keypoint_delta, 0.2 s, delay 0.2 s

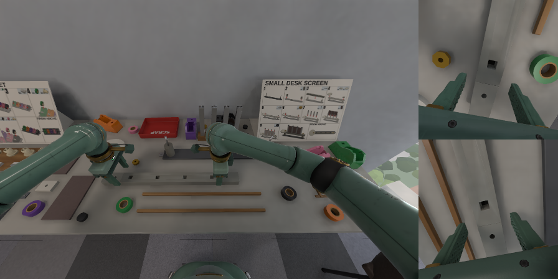R 36 493 276, 0 100 0, -1 0 100, 68. L -346 492 274, 0 100 0, 1 0 -100, 68. Base. Head 0 47. Camera 548, 0 73 68, 100 0 0

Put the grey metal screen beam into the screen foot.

R501536501499499499499499499 L500537500500499500500499500 B500500500
